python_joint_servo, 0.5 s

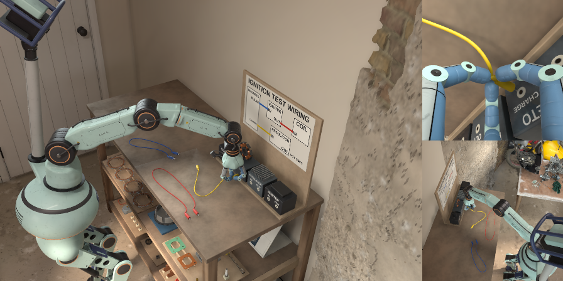R joints 31 54 49 7 66 -38, 571 -346 36, 5 1 -100, 100 7 5, 9, tips 0 -11 132, 12 6 133, -11 5 133. Torso joints 244. Base. Camera -292 -1455 1258, 45 67 -59, 83 -55 1
arm.servo_j([0.544, 0.949, 0.854, 0.126, 1.158, -0.655])
arm.gripper.move(0.009)
arm.move_thumb(0.000, -0.011, 0.132)
arm.move_index(0.012, 0.006, 0.133)
arm.move_middle(-0.011, 0.005, 0.133)
torso.move(0.244)
base.move(0.000, 0.000, 0.000)

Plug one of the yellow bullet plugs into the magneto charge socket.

arm.servo_j([0.540, 0.970, 0.816, 0.122, 1.175, -0.633])
arm.gripper.move(0.000)
arm.move_thumb(0.000, -0.009, 0.130)
arm.move_index(0.007, 0.003, 0.129)
arm.move_middle(-0.006, 0.003, 0.130)
